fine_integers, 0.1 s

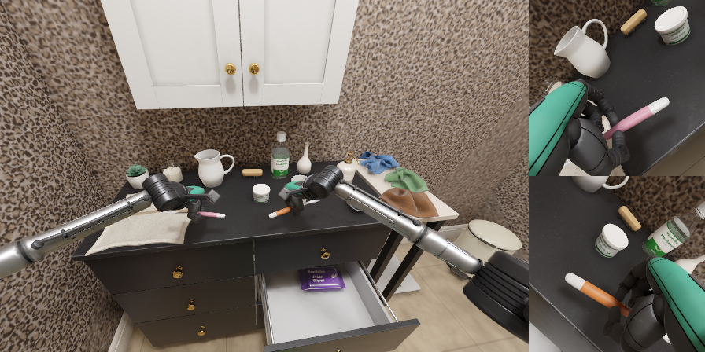R 591 -171 929, 7 2 -100, 97 25 7, 2, tips 18 34 107, 19 56 108, 6 44 68, -10 42 60, -21 40 55. L 594 117 940, 10 -1 -100, -98 18 -10, 2, tips 18 -34 107, 18 -57 108, 7 -45 63, -10 -43 56, -22 -41 51. Base. Head -8 30. Camera 117 -13 1386, 83 -12 -55, -14 -99 1
59133,-17057,92946,18967,24501,884,175,1846,3356,10670,1868,5647,10774,643,4415,6780,-966,4158,6035,-2135,4016,5476,59401,11689,93995,-19713,23557,-1058,208,1767,-3355,10670,1847,-5660,10791,657,-4467,6311,-987,-4264,5606,-2173,-4148,5101,0,0,0,-1385,5225

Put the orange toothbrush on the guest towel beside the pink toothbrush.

59128,-16999,92969,18965,24498,874,0,1844,3642,10593,1948,5332,10609,641,4417,6794,-969,4156,6035,-2067,4019,5399,59396,11753,93998,-19717,23560,-1066,0,1703,-3806,10461,2014,-5015,10354,658,-4472,6308,-999,-4289,5594,-2137,-4148,5094,-3,877,3,-1384,5226
